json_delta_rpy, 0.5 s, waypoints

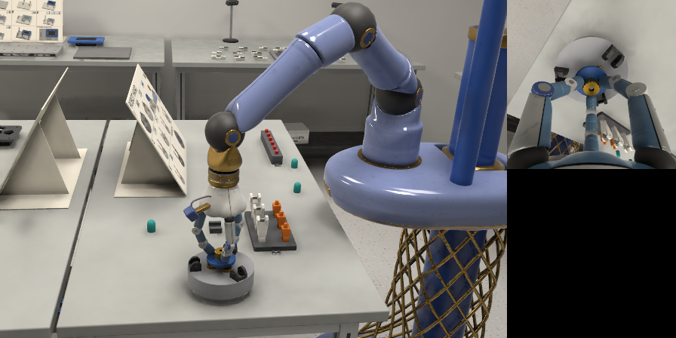R 513 303 908, 0 0 -100, 24 -97 0, 27, tips 0 -22 146, 18 12 146, -19 10 146. Base. Camera 621 1336 1526, -15 -91 -39, -99 14 4

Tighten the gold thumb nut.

{"arm": {"position": {"x": 0.1, "y": 0.6, "z": 0.6}, "rotation": {"roll": -0.1, "pitch": 0.0, "yaw": 66.4}, "grip": 0.29, "thumb": {"thumb_x": 0.0, "thumb_y": -5.9, "thumb_z": 1.0}, "index": {"index_x": 6.0, "index_y": 2.5, "index_z": 0.0}, "middle": {"middle_x": -6.0, "middle_y": 3.8, "middle_z": 1.0}}}
